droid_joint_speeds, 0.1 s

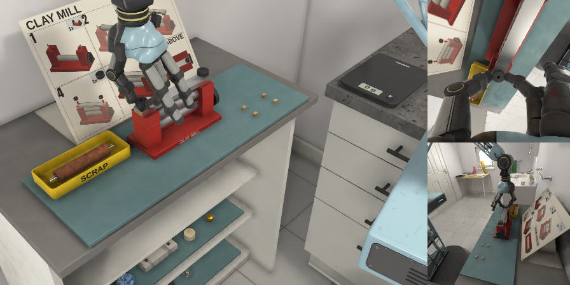R joints -34 37 -36 102 28 50 155, 716 96 151, 0 1 -100, -98 -19 0, 21, tips 0 -24 175, 30 99 175, 0 21 178, -30 103 173. Torso joints 530. Camera 101 723 736, 44 -64 -63, -82 -57 1

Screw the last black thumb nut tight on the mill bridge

[-0.09, 0.07, -0.16, -0.03, 0.11, 0.07, 0.58, 0.95, 0.000, -0.060, 0.020, 0.000, 0.000, 0.000, 0.000, 0.095, 0.040, 0.000, -0.021, 0.018, 0.001]
